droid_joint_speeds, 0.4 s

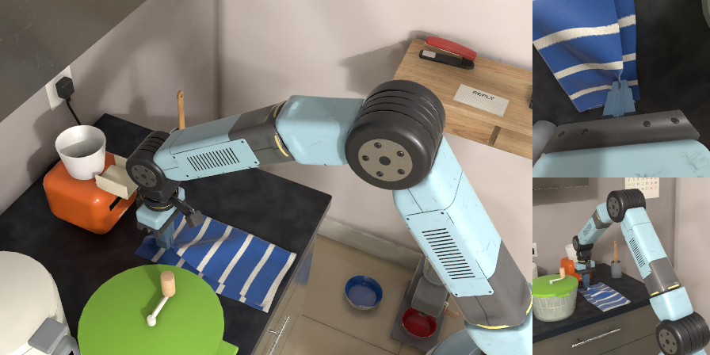R joints 43 33 -1 92 1 55 4, 662 -475 42, 0 0 -100, 74 67 0, 2. Camera 790 291 1024, -28 -64 -72, -93 35 6

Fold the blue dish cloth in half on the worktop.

[-0.02, 0.01, 0.00, 0.00, -0.02, -0.01, 0.00, 0.98]
